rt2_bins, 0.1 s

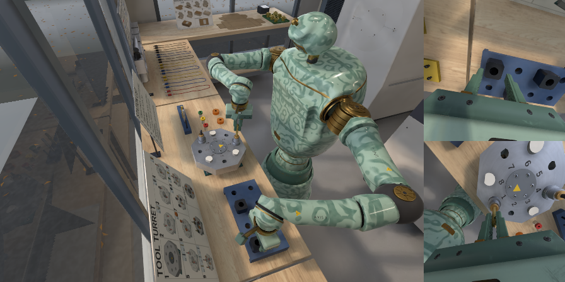R 380 -6 974, 0 0 -100, 94 -35 0, 9. L 478 447 902, 0 0 -100, -1 -100 0, 48. Base. Camera 674 628 1621, -18 -66 -73, -96 29 -3

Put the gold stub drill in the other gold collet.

0 128 128 123 128 128 128 255 128 128 128 128 128 128 144 128 128 128
